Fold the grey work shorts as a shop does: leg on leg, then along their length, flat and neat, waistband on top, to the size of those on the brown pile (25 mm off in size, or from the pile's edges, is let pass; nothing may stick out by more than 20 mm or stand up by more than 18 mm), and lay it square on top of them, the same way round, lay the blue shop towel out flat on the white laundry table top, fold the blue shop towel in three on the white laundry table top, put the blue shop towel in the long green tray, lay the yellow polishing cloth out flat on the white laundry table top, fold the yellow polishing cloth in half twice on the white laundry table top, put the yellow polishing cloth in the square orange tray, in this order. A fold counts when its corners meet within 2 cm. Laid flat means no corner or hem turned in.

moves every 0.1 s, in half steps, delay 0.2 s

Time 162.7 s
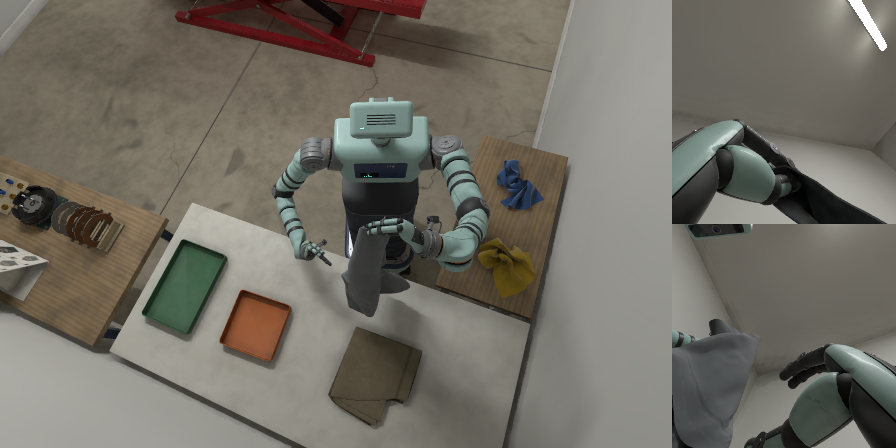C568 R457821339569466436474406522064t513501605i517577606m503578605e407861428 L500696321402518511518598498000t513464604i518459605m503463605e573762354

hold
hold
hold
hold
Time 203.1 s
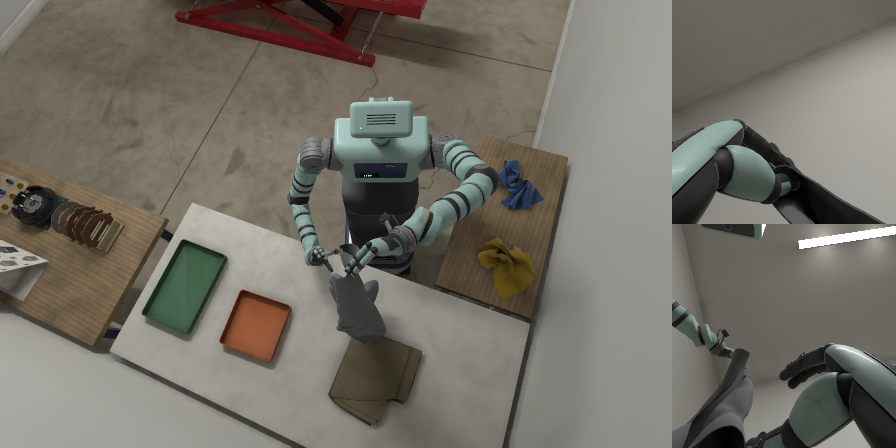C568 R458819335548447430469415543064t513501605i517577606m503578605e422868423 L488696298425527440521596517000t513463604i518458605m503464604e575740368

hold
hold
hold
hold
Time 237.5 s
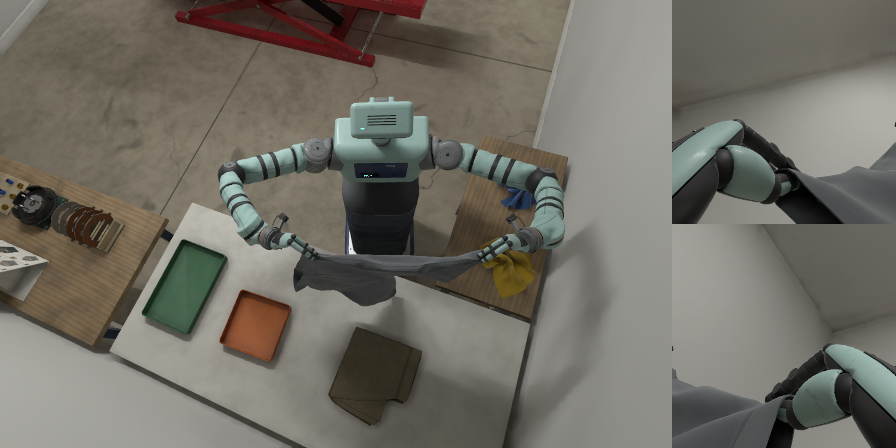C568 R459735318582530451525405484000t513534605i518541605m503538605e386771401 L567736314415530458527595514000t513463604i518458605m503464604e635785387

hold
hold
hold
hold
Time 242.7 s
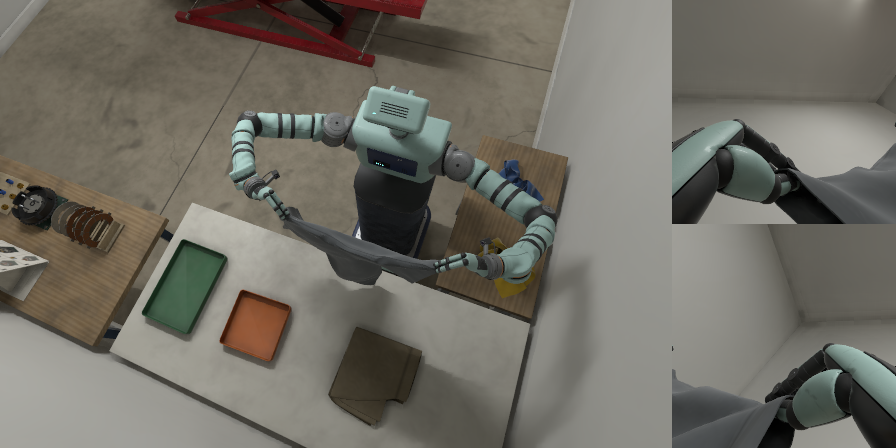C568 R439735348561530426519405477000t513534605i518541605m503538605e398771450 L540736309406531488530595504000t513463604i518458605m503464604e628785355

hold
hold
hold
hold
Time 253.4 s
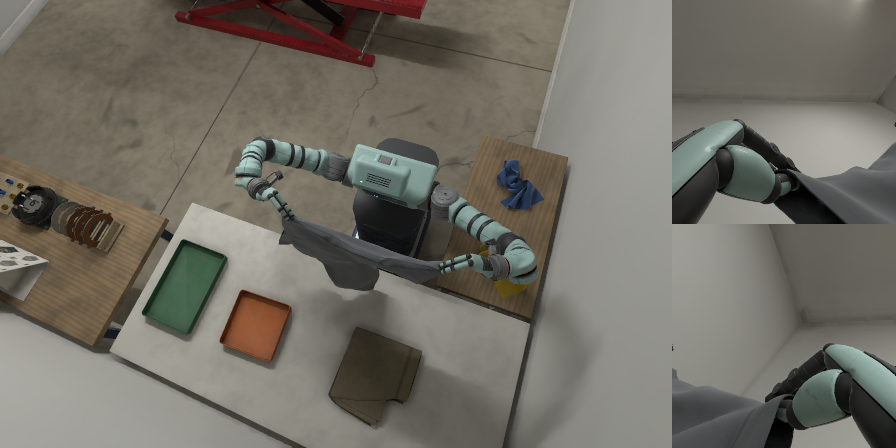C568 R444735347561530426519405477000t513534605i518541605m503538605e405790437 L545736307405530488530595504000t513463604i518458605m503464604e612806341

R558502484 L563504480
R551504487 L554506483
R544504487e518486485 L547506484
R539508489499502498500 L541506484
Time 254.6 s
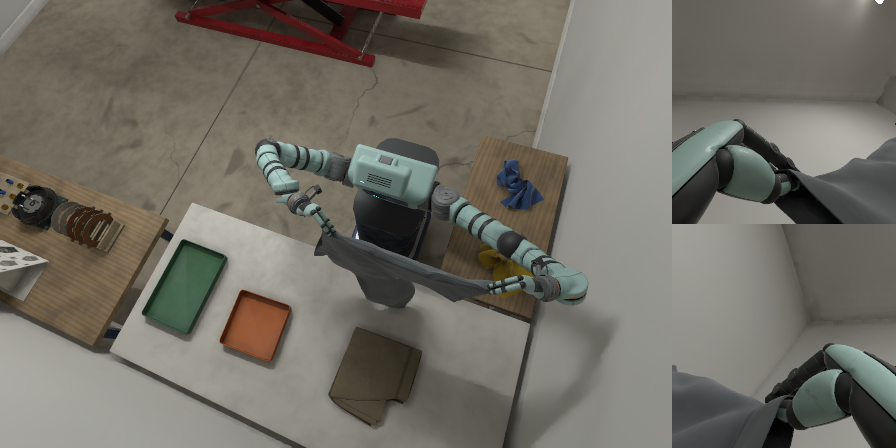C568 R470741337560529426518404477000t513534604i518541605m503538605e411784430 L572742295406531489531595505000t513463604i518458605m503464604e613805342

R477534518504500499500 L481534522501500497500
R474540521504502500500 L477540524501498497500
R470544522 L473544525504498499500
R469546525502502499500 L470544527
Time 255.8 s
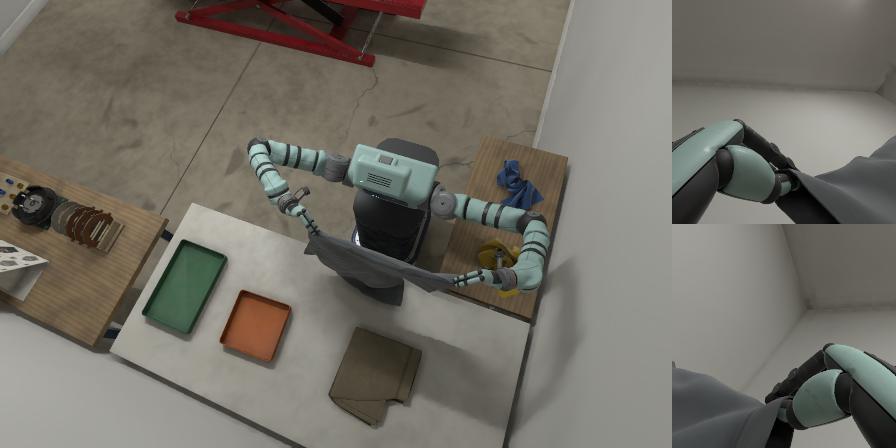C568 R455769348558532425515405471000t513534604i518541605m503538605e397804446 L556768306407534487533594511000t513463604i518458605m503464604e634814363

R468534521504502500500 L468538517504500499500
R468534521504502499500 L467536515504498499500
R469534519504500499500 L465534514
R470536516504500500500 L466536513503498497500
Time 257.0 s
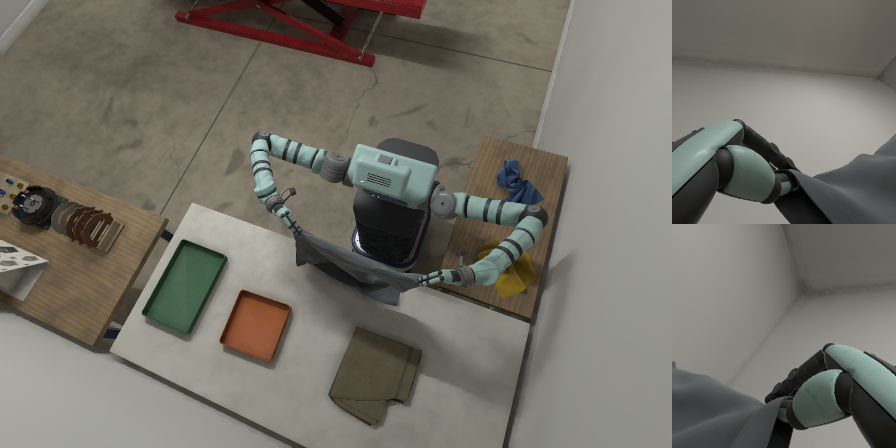C568 R436794358555537425511408463000t513535604i518541605m503538605e395820465 L536794312409539485536591519000t513463604i518458605m503464604e636813368

R498536494506504500500 L497538486505496496500
R498534490508504499500 L493536483505496496500
R497534486508504499500 L495536481506496498500
R495538483506504500500 L494536479506496498500
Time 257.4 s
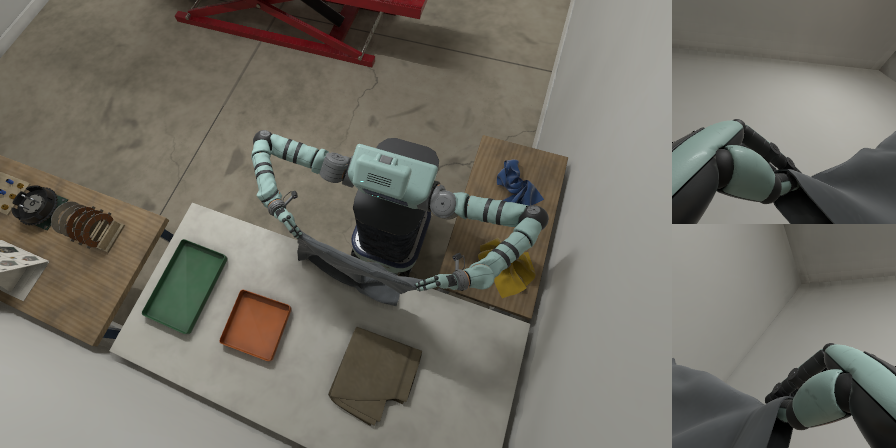C568 R436803357554539425509409460000t513535604i518541605m503538605e395823467 L535803310410541485537590524000t513463604i518458605m503464604e636814367

R495536481506504498500 L492536475505496496500
R495536476506504498500 L491536471505496496500
R496538474506504500500 L490538469506496498500
R496538474506504500500 L491540467507496497500
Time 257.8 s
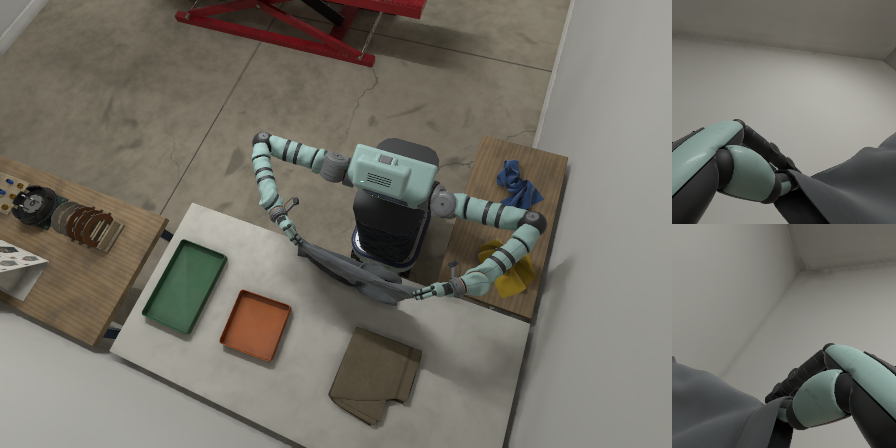C568 R434812353553542426507411455000t513535604i518541605m503538605e394823464 L533812305411544484538588528000t514463604i518458605m503464604e635816363

R495536476506504498500 L494538468505496496500
R497528482506504498500 L499528475503496497500
R499516487 L500516483504498499500
R500504496 L502506493
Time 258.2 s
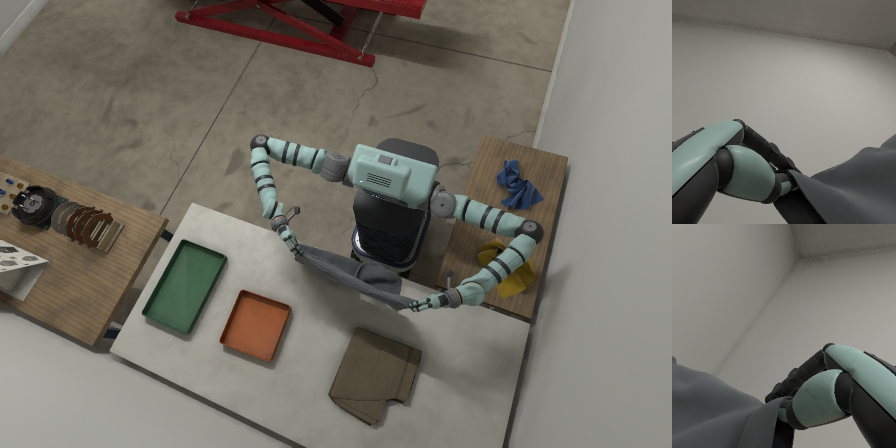C568 R433821346551544426504413451000t513535604i518541605m503538605e394819459 L531821297413546484540586533000t514463604i518458605m503464604e633820356

hold
hold
hold
hold
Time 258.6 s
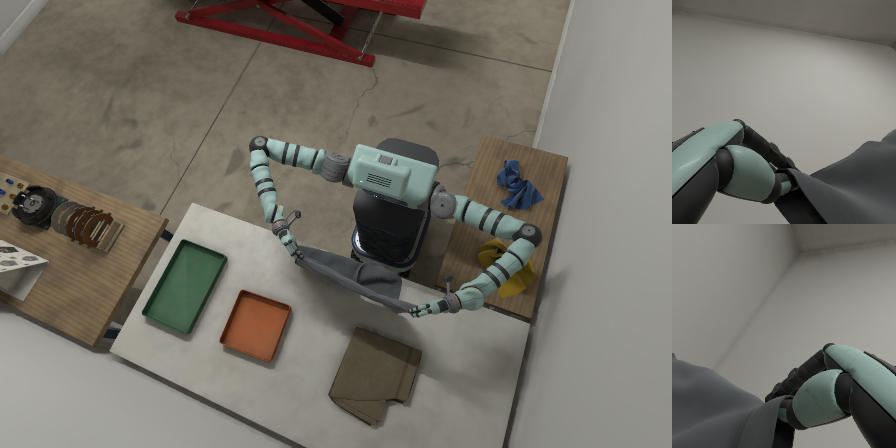C568 R433824344551545426503414450000t513535604i518541605m503538605e393818457 L531824294413547484540585535000t514462604i518458605m503464604e632821354

R500498504
hold
hold
hold
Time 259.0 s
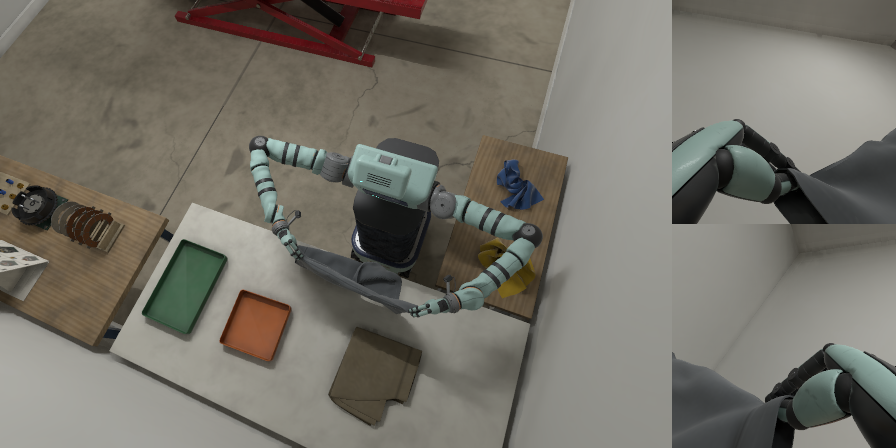C568 R433824345551545426503414450000t513535604i518541605m503538605e393818457 L531824294413547484540585535000t514462604i518458605m503464604e632821354

hold
hold
hold
hold
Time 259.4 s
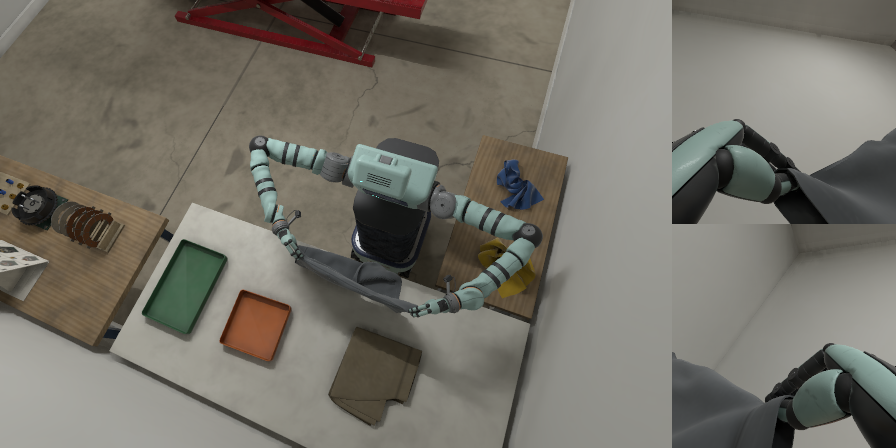C568 R433824345551545426503414450000t513535604i518541605m503538605e393818457 L531824294413547484540585535000t514462604i518458605m503464604e632821354

hold
hold
hold
hold
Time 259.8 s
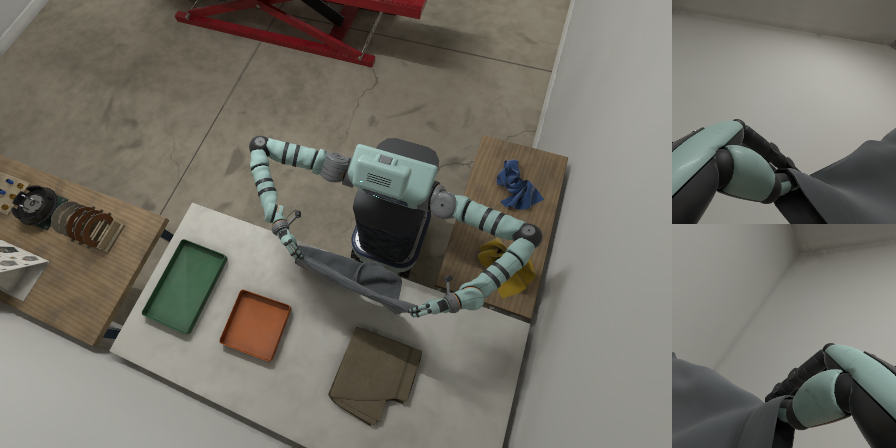C568 R433824345551545426503414450000t513535604i518541605m503538605e393818457 L531824294413547484540585535000t514462604i518458605m503464604e632821354

hold
hold
hold
hold
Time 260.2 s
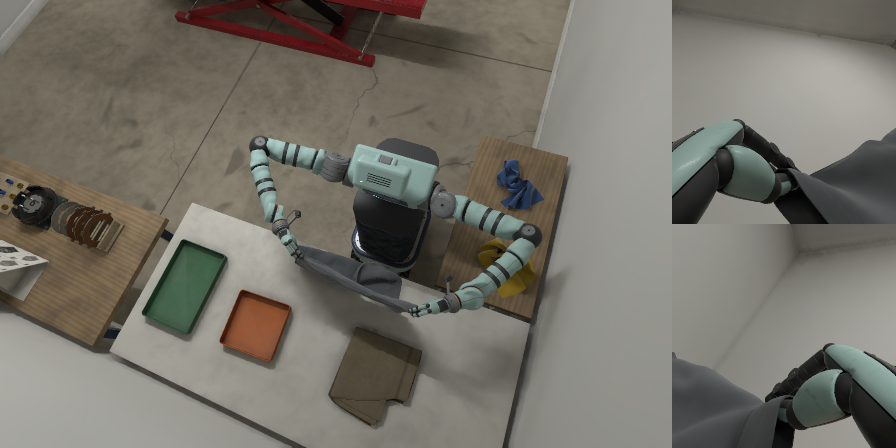C568 R433824345551545426503414450000t513535604i518541605m503538605e393818457 L531824294413547484540585535000t514462604i518458605m503464604e632821354

hold
hold
hold
hold
hold
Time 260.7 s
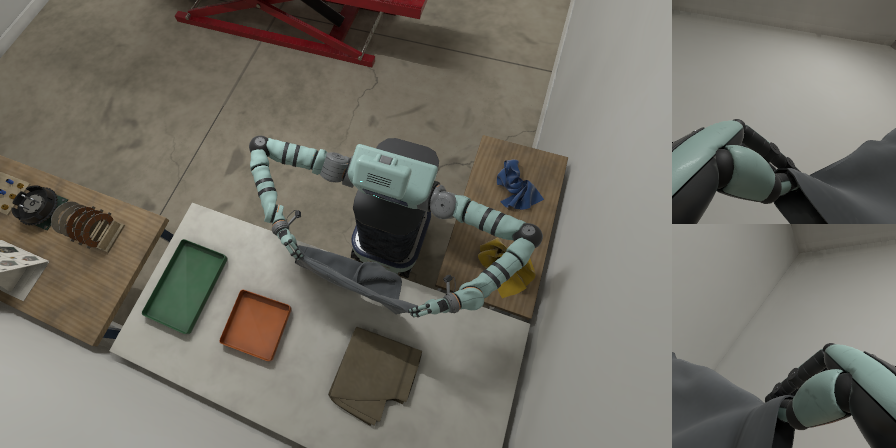C568 R433824345551545426503414450000t513535604i518541605m503538605e393818457 L531824294413547484540585535000t514462604i518458605m503464604e632821354

hold
R498502494502502499500 L500502494502498499500
R495508487506504500500 L495510483504496499500
R494518479506504500500 L494518472505496496500
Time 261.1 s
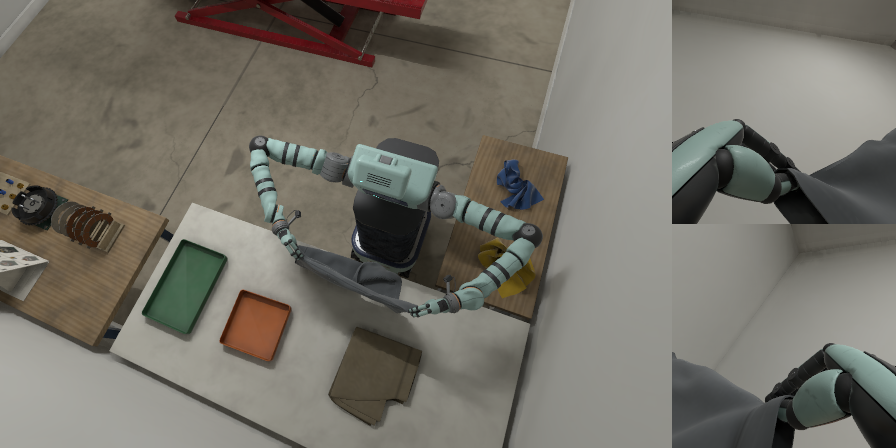C568 R433824344551545426503414449000t513535604i518541605m503538605e393818457 L531824294413547484540585535000t514462604i518458605m503464604e632821354

R494524472507504497500 L494520468507496495500
R495524470507504497500e497486460 L493520466507494497500
R493522471508506499500 L492522464507494497500
R495524470508506499500 L492524464507494495500
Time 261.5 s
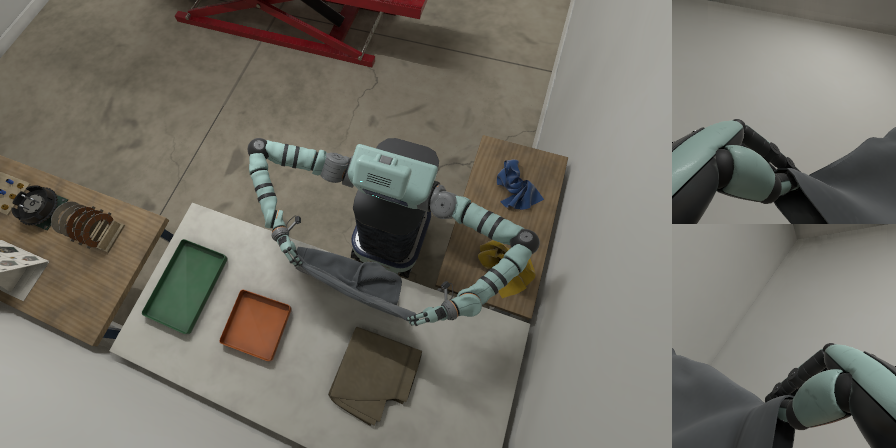C568 R431829339549548428500417445000t513535604i518541605m503538605e393814452 L529828287415550484541582540000t514462604i518458605m503464604e630824350

R495522470507506497500 L493522466507494495500
R495524470507506497500 L494520468507494497500
R493526471508506499500 L492522469509494496500
R493524471508506499500 L490522469509494495500
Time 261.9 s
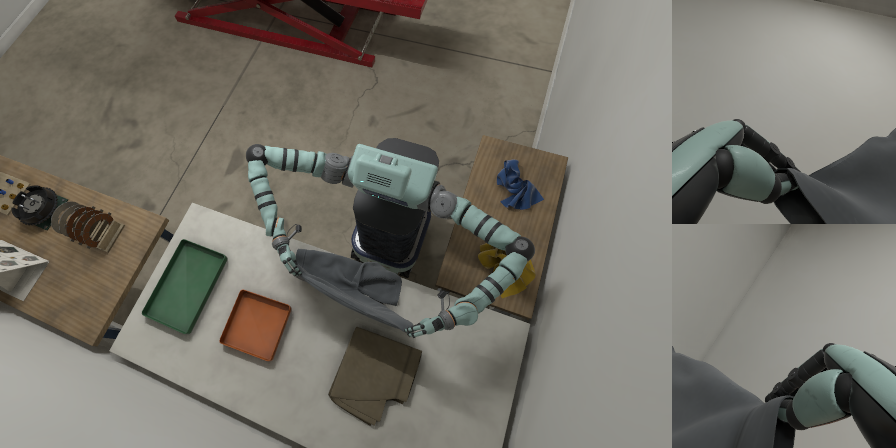C568 R430835331548552429496420440000t513535604i518541605m503538605e393812444 L527834279417554483541578546000t514462604i518458605m503464604e626826345

R495522470507506497500 L490520469507494495500
R495520470507506497500 L491522467507494495500
R493520471510506498500 L491524465507494495500
R493522471510506498500 L491524467507494497500
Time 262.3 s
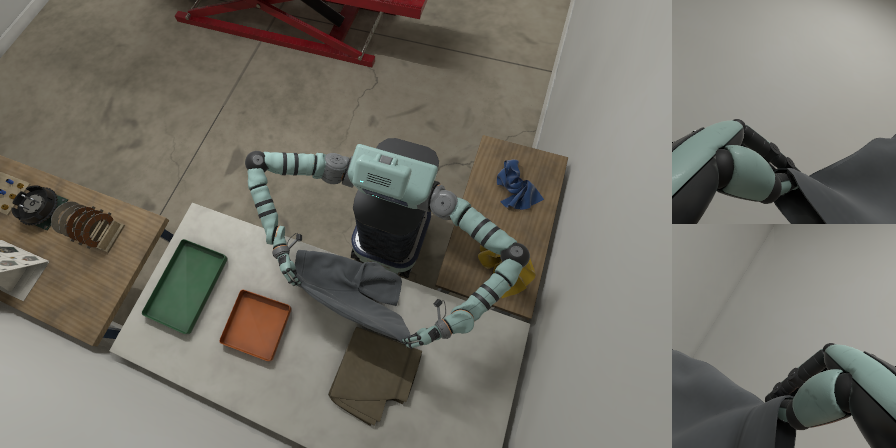C568 R429842324546555430492424435000t513535604i518542605m503538605e394810436 L524840271420557484542574553000t514462604i518458605m503464604e621828340

R495524472507506497500 L494524468507494497500
R496526474507506497500 L493522466507494495500
R495524476508506499500 L491522467507494495500
R495518481506504500500 L492514475506496498500
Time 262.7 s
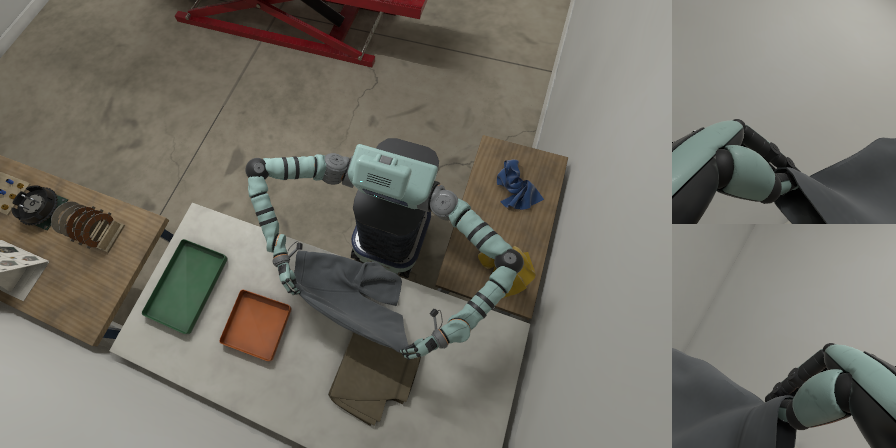C568 R427848317545559432488429431000t513535604i518541605m503538605e395810428 L522846263422561484542569559000t514462604i518458605m503464604e616829335

R498510488504502499500 L496508484504496499500
R500502496502502499500
L501498502
hold
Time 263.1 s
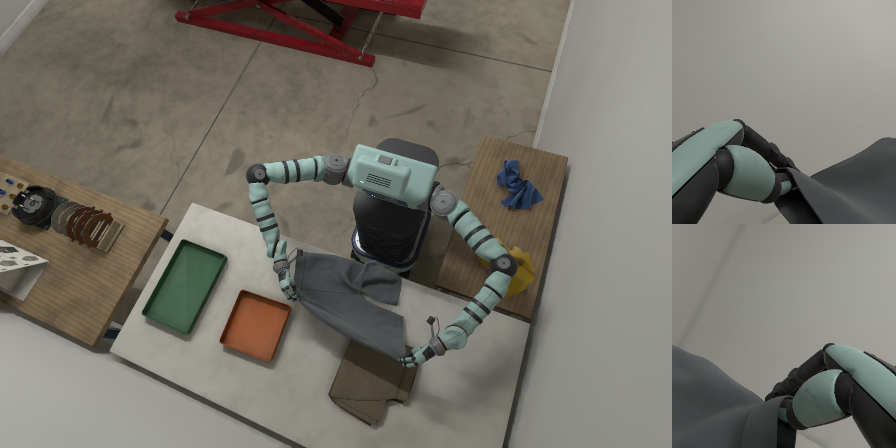C568 R426852313544561434485432428000t513535604i518541605m503538605e396810422 L521850257424563484541566562000t514462604i518458605m503464604e611830332

hold
hold
hold
hold
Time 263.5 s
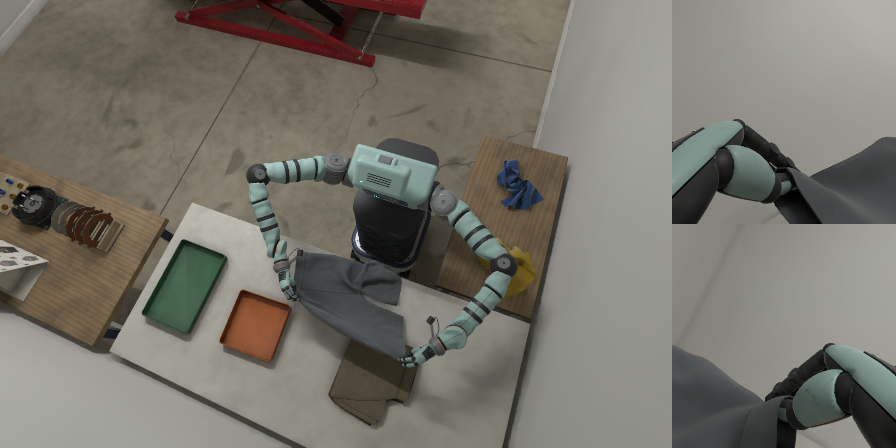C568 R426852313543561434485432428000t513535604i518541605m503538605e396810422 L521850257424563484541566562000t514462604i518458605m503464604e611830332

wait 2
R501496504 L503496503
R503496507 L504496505 B502500500
R504496511 L504496511 B504500500
R505498513 L505498513 B506500500
R507498517 L507498517 B508500500
R507496519 L508496520 B510500500
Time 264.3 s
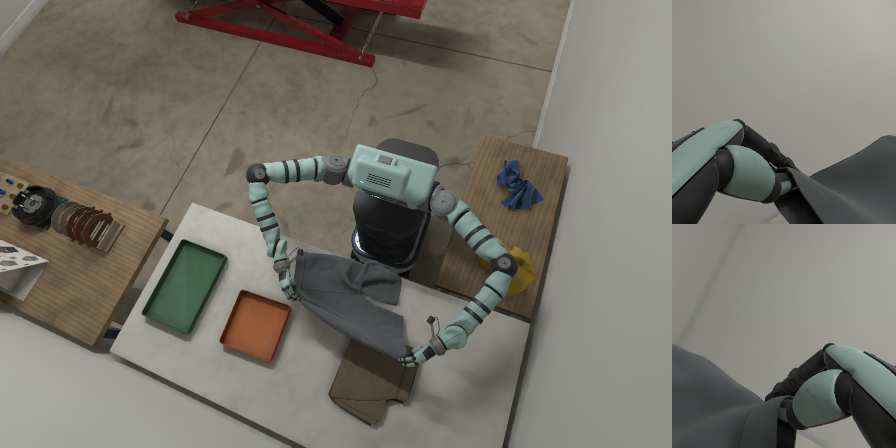C568 R426852313543561434485432428000t513535604i518541605m503538605e395810421 L521850258424563484541566562000t514462604i518458605m503464604e612830331

R511496522 L509496524 B511500500
R510496526 L510496526 B512500499
R512496530 L513498527 B514500499
R512496532 L512496530 B515500500
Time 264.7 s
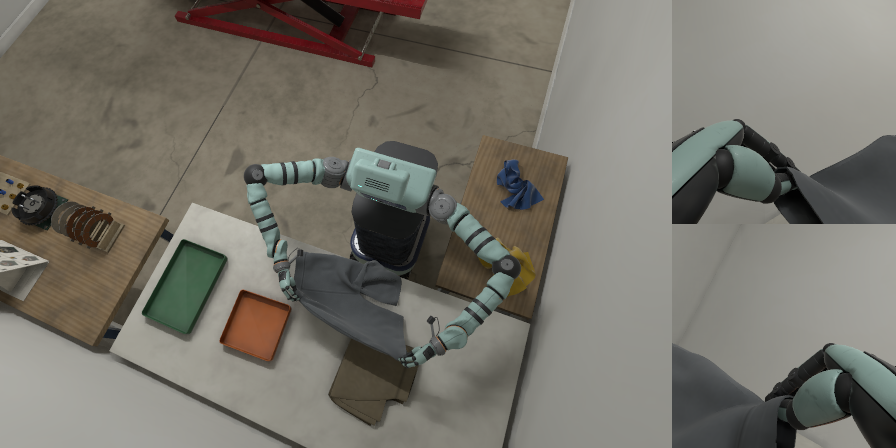C568 R426852313543561434485432428000t513535604i518541605m503538605e393810421 L521850258424563484541566562000t514462604i518458605m503465604e614830330

R512498530 L512498530 B515500500
R514496529 L512498532 B515500500
R514496531 L512496532 B515500500
R512496532 L512496532 B515500499
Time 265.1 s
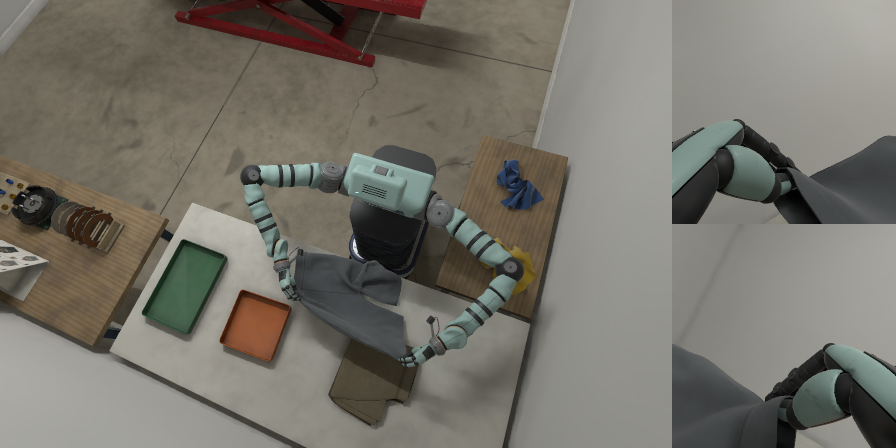C568 R426852313543561433485432428000t513535604i518541605m503538605e390809420 L521850258424563484541566562000t514462604i518457605m503465604e616830328

R512496530 L512496530 B515500499
R511498528 L511498528 B514499500
R511498523 L510498526 B512499500
R509496522 L510496524 B510500500
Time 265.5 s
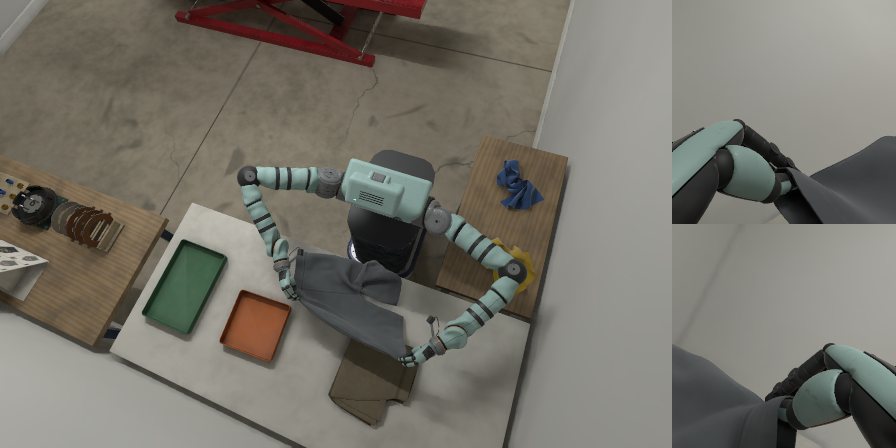C568 R426852313543561433485432428000t513535604i518541605m503538605e387810419 L521850258424563484541566562000t514462604i518457605m503465604e618830326

R508494520 L509496522 B509500500
R508494516 L507496519 B508500500
R504496511 L504498511 B506500500
R502498510 L503500507
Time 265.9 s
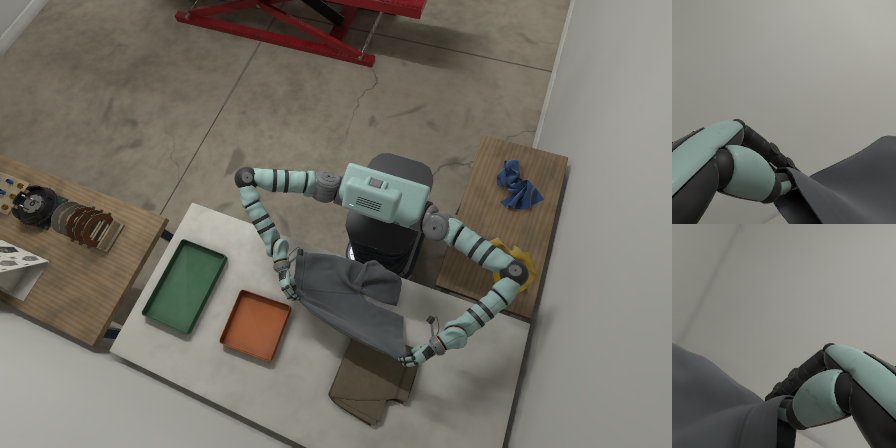C568 R426852313543561433485432428000t513535604i518541605m503538605e385809418 L521850258424563484541566562000t514462604i518457605m503465604e619830325

hold
hold
L502496506
hold
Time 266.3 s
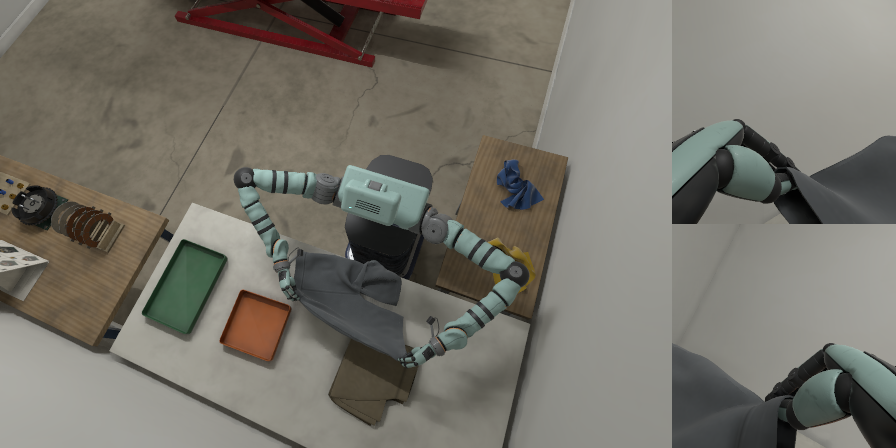C568 R426852313543561434485432428000t513535604i518541605m503538605e385808418 L521850258424563484541566562000t514462604i518457605m503465604e619830324

R500498500
hold
hold
hold
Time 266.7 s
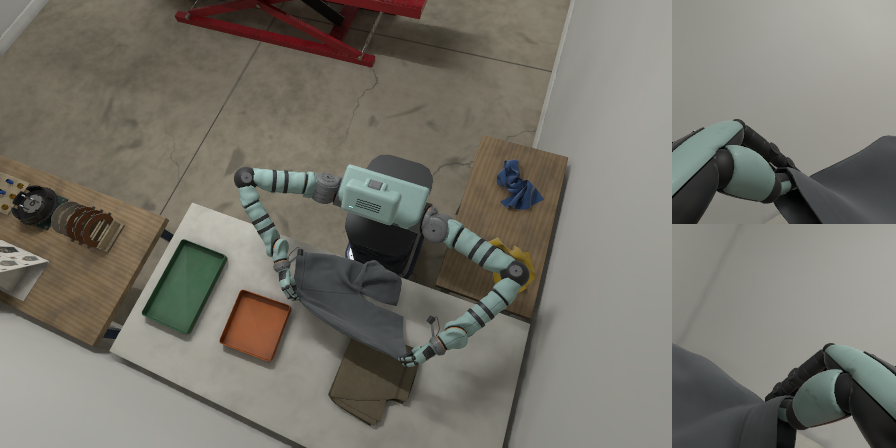C568 R426852313543561434485432428000t513535604i518541605m503538605e385808417 L521850258424563484541566562000t514462604i518457605m503465604e619829324

R507496497 L505498496
R513498489 L510498487
R518498480502502499500e514476458 L513498480502498499500
R519498477 L516498476
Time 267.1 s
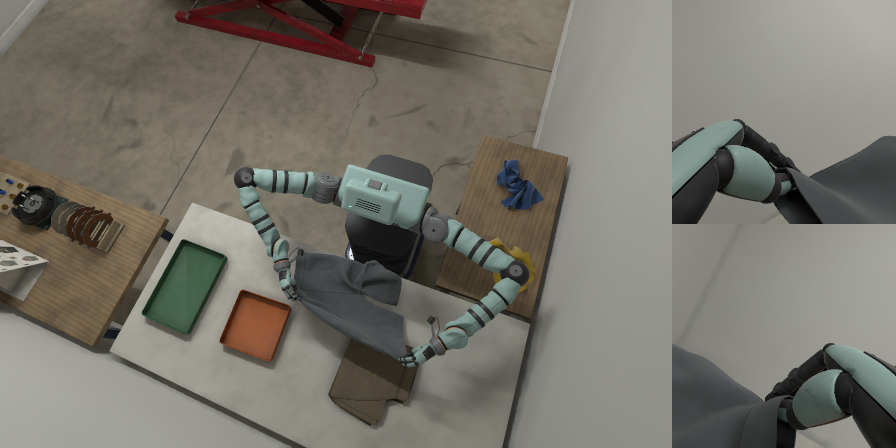C568 R427852313543561434485432428000t513535604i518541605m503538605e385808416 L521850257424563484542566562000t514462604i518457605m503465604e619829324

R519498477502500499500 L518498476502498499500
R520498479502500499500 L518498476501498497500
R517500478502502499500 L516500474501498497500
R517502478 L516500474504498499500
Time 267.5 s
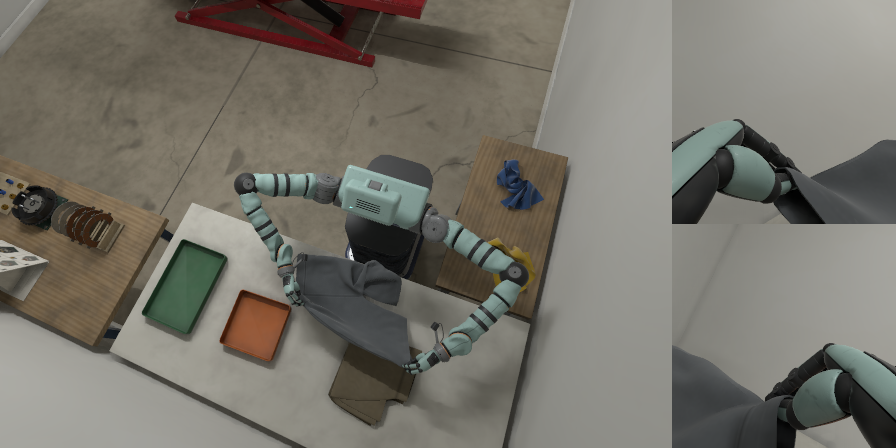C568 R431853308543562434484433427000t513535604i518541605m503538605e388803408 L524850252424563484541565564000t514462604i518457605m503465604e617828323

R518500476502502499500 L515502473
R518500476 L513502473502498499500
R517502478503502501500 L511502474
R517500478 L511502474501498497500
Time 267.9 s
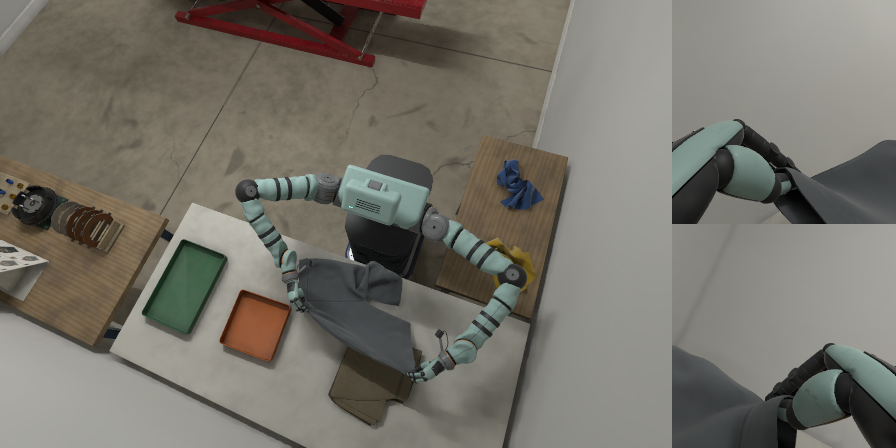C568 R435853302543562435483435426000t513535604i518541605m503538605e391801399 L528851245425564485541564565000t514462604i518457605m503465604e615828321

R515500477502502499500 L513502473503496497500
R510502477504502499500 L511502472504496499500
R508502477506504498500 L509502473504496499500
R509504479506504498500 L507506474505496496500
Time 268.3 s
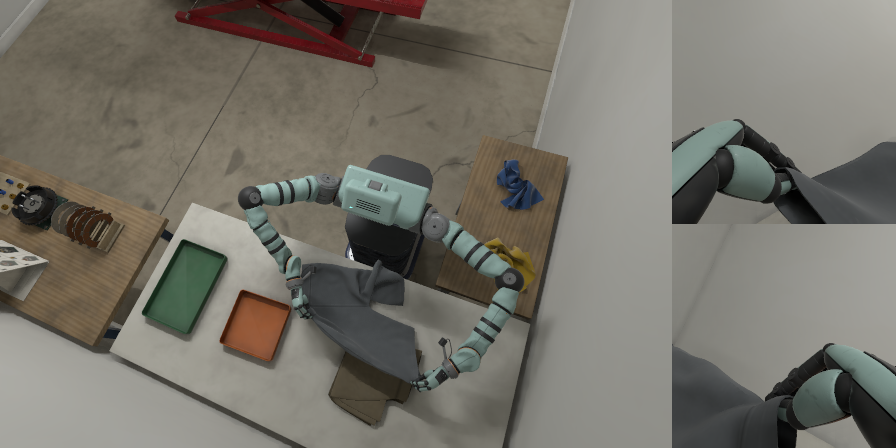C568 R438854296542564435482436425000t513535604i518541605m503538605e394799392 L530853239426566485541562567000t514462604i518457605m503465604e613828318

R511506479506504498500 L507506474505496496500
R511510479506504498500 L509508473505496496500
R509512479506504498500 L509508473505496496500
R508512477506504500500 L506508476506494498500
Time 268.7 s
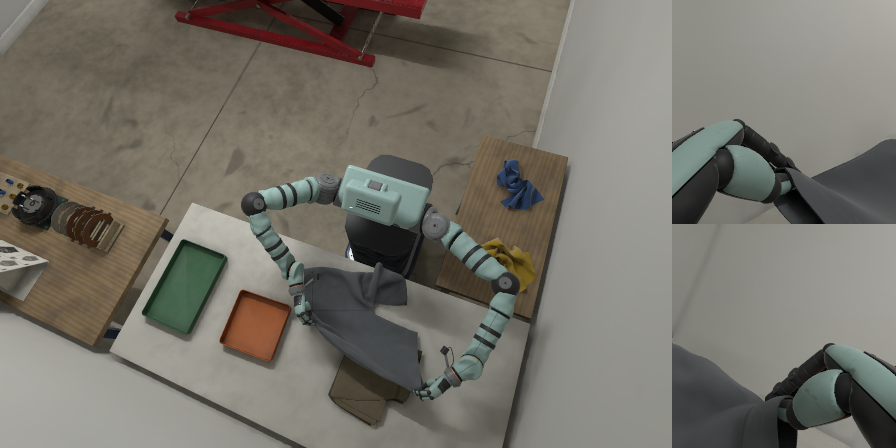C568 R440856290542566437479440423000t513535604i518542605m503538605e398798385 L532855232428567486541558570000t514462604i518457605m503465604e609828315

R506510483504504500500 L503504481504496499500
R502506488502502499500 L502502488504498499500
L500500496501498497500
R499498503
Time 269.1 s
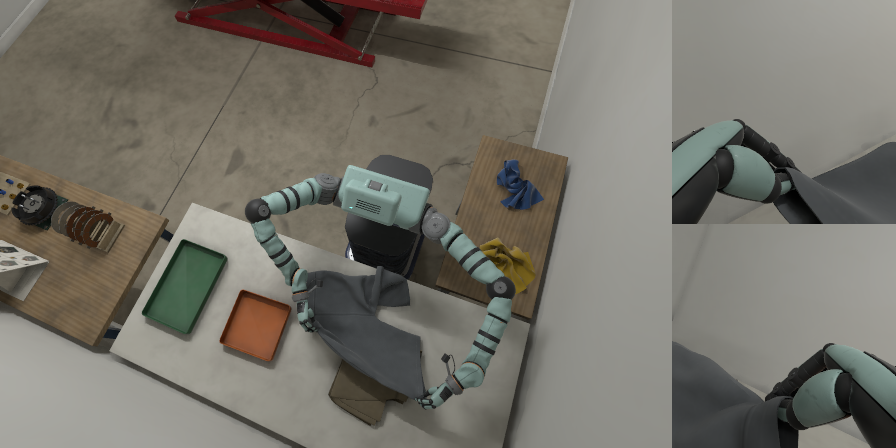C568 R442860285541568439476443421000t513535604i518541605m503538605e402799379 L533857226429569487540555573000t514462604i518457605m503465604e605829312

hold
hold
hold
L499496503 B503500500
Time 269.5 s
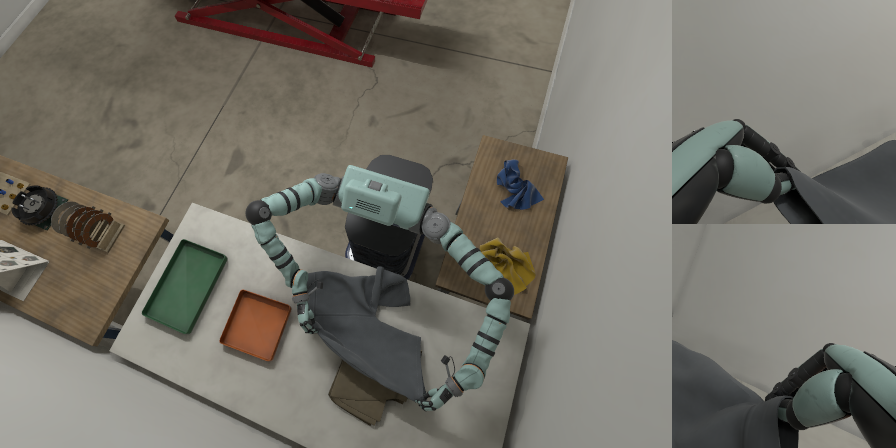C568 R442860284541568439476444421000t513535604i518541605m503538605e402799378 L533858225430570487540554574000t514462604i518457605m503465604e604829311

B512500500
B523500500
B529501499
B526501499
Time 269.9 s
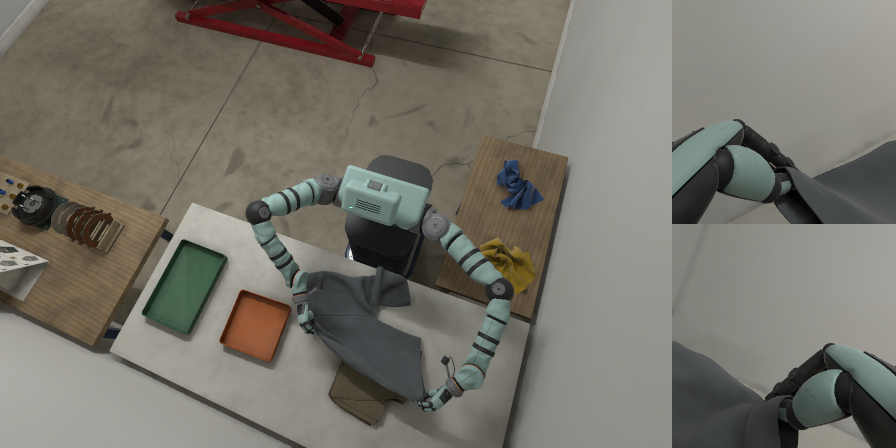C568 R442860283541568439476443421000t513535604i518541605m503538605e401799376 L533857224430570486540555574000t514462604i518457605m503465604e603829309

B515500500
hold
hold
hold
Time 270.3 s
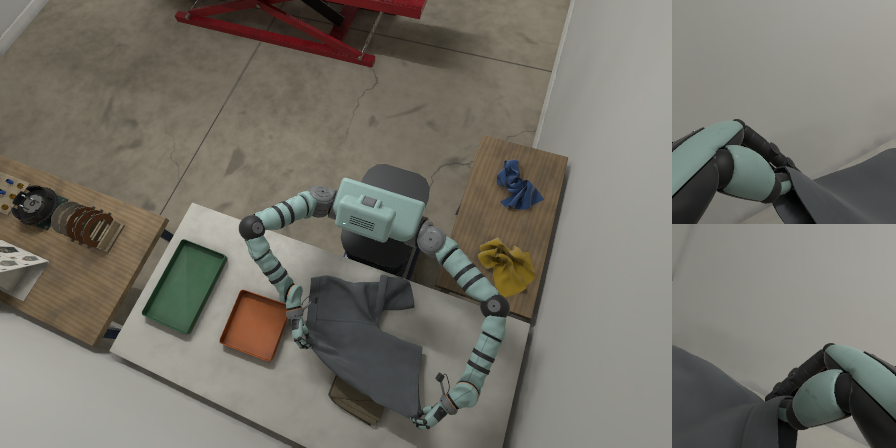C568 R437862271541568440476444420000t513535604i518542605m503538605e398799367 L528860211430570487540553575000t514462604i518457605m503465604e599829299

hold
hold
hold
hold
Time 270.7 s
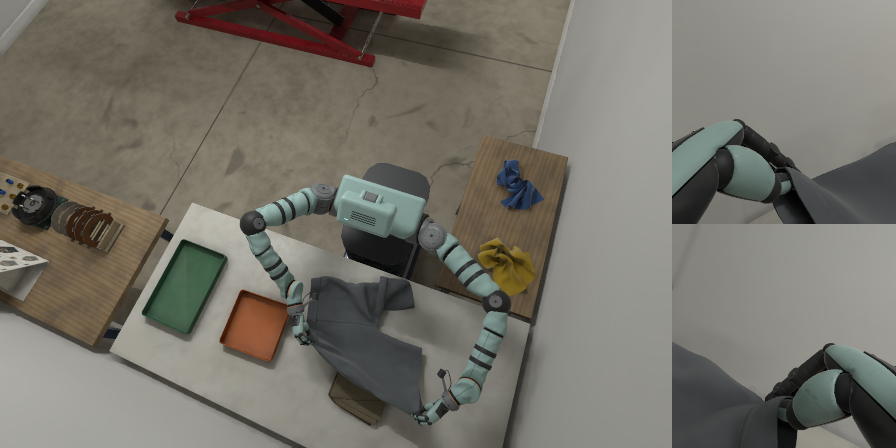C568 R438860273541568439476443421000t513535604i518541605m503538605e398799367 L529857214430570486540554574000t514462604i518457605m503465604e599829299

hold
hold
L499496503
hold
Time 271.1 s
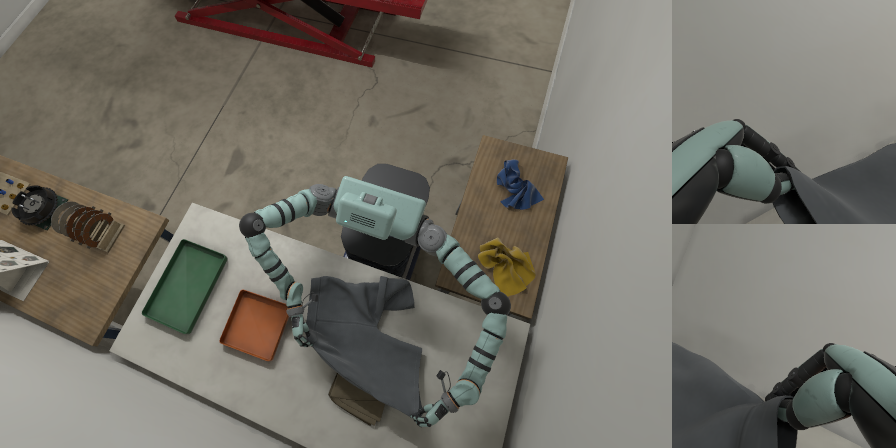C568 R438860273541568439476444421000t513535604i518541605m503538605e398799367 L529858213430570487540554574000t514462604i518457605m503465604e600829299

hold
hold
hold
hold
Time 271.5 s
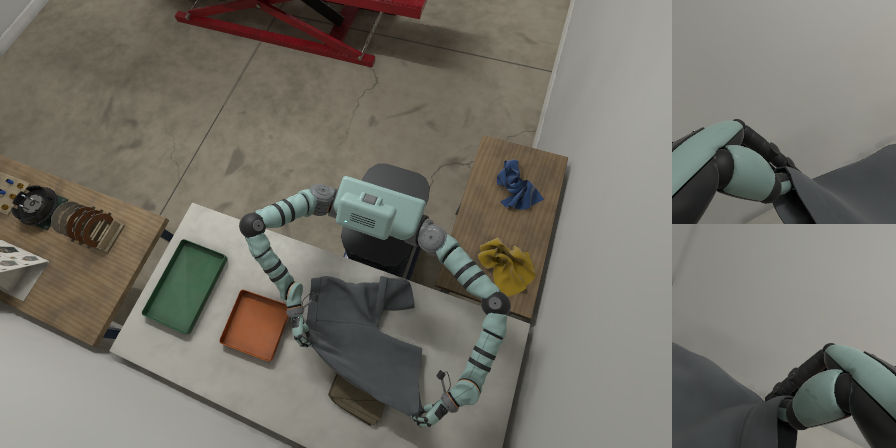C568 R438861273541568439476444421000t513535604i518541605m503538605e398799367 L529858213430570487540554574000t514462604i518457605m503465604e600829299

R499496503
R498498501 L498498501
R495504498502502499500 L493502498502498499500
R492512497 L489508494
R487518494504502499500 L486514491504498499500
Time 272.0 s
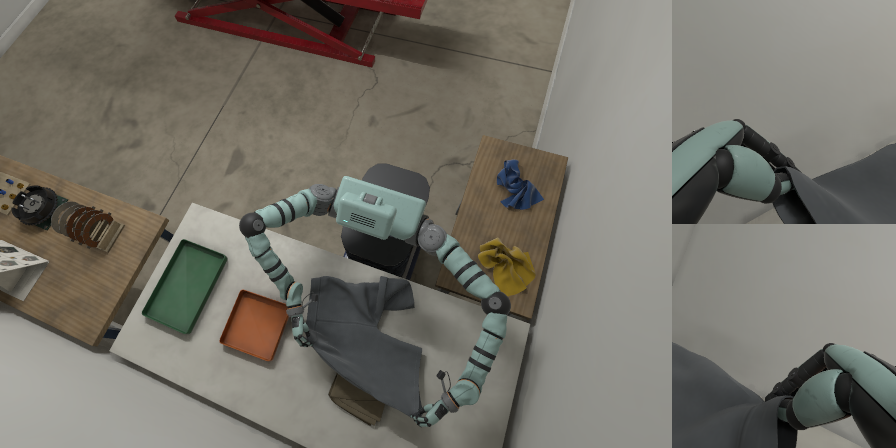C568 R438860273541568439476444421000t513535604i518541605m503538605e398799367 L529858213430570487540554574000t514462604i518457605m503465604e599829299

R484520491506504498500 L483518490505496496500
R482520492506504498500 L480520488505496496500
R484520491504504500500 L483520490504496499500
R486522491506504500500 L485518489504496499500
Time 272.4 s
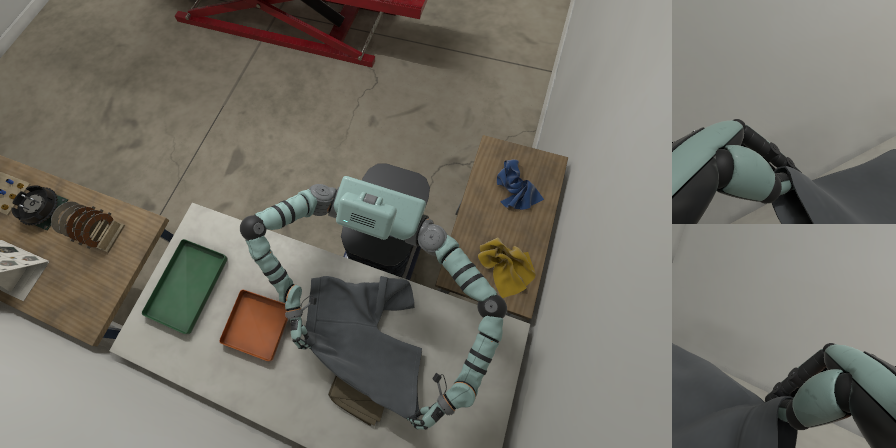C568 R435865271540569440474447420000t513535604i518541605m503538605e398801365 L525862211431571487539551576000t514462604i518457605m503465604e596830297

R485524489506504498500 L485518489506496498500
R486524491504504499500 L483518490506496498500
R484524491506504498500 L479520491505496496500
R482524492507504497500 L482520492505496496500
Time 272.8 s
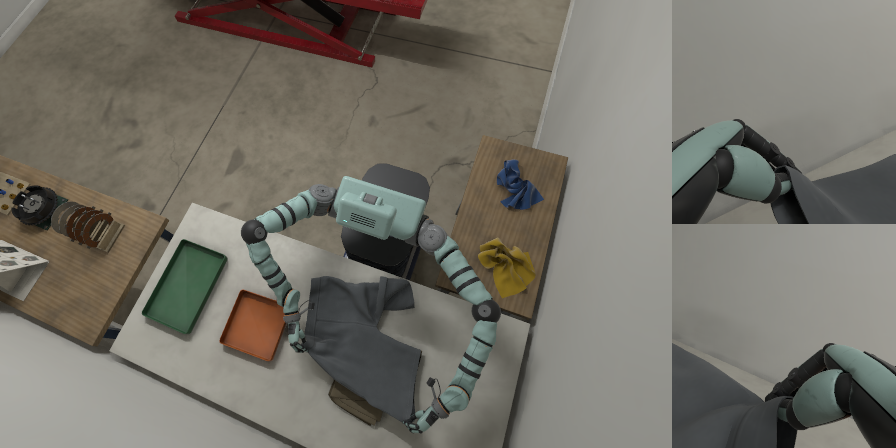C568 R432871268540572442471450418000t513535604i518541605m503538605e398805362 L522867208432573488538548579000t514462604i518457605m503465604e591832294

R483524494508504499500 L484520491507494495500
R483524496508506499500 L481522490507494495500
R483524496507506497500 L481520490507494497500
R485522495507506497500 L483522490509494496500
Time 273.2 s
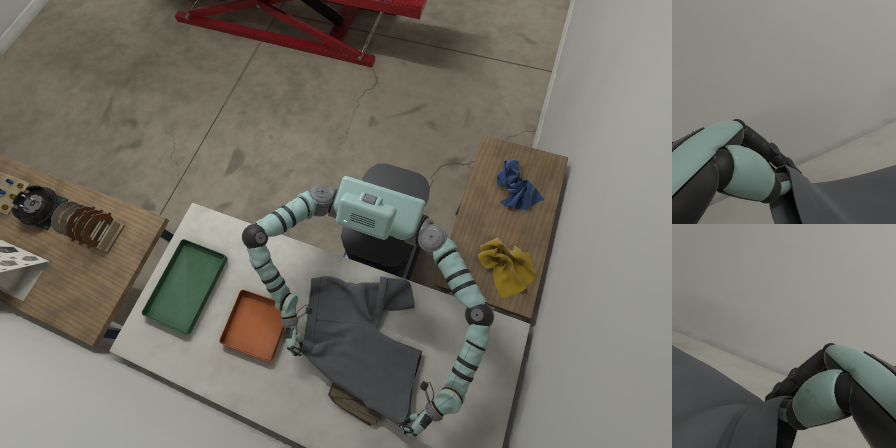C568 R428877266539574445468455417000t513535604i518542605m503538605e398808360 L518872205435575490537543583000t514462604i518457605m503465604e586834291

R487524494508506499500 L484524491509494494500
R485524495510506498500i496476486 L483524494507494495500
R486522497507504497500 L483520496507494495500
R488518498506504498500 L488512496505496496500
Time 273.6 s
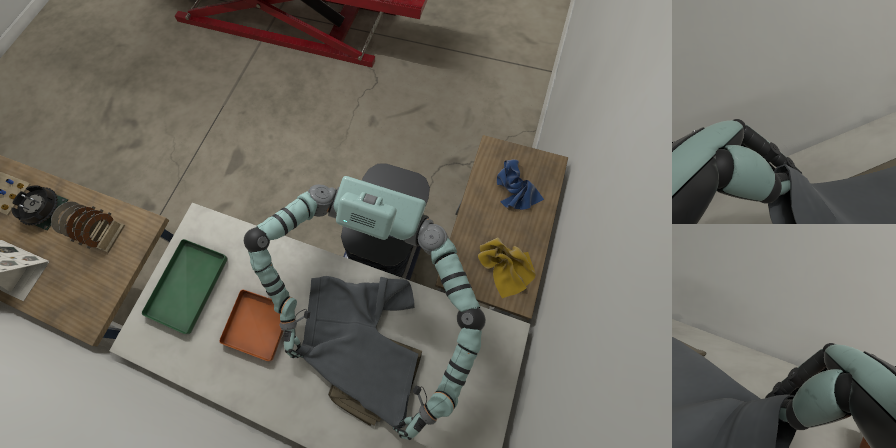C568 R425883264538576448463461416000t513535604i518542605m503538605e399810357 L514878202437578492534536587000t514462604i518457605m504465604e579835289

R491510499 L491506499503498497500
hold
L500498504500498500500
hold
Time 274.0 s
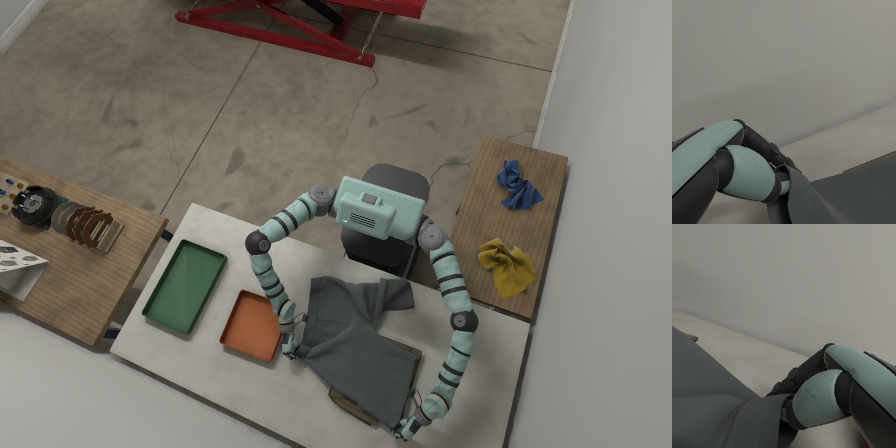C568 R422888263538578451460466415000t513535604i519542605m503538605e399813355 L511882201440580494533532589000t514462604i518457605m504465604e574836287

L500496504
hold
R500498500t504530484i497480489m501491494 L499496503t503474485i498520490m501506496
R499498496t501513493i498494496m500502498 Lt500490494i499505497m500495500
R497496497t500493500i499511501m500515501 L500496500t499510500i500490500m499480503
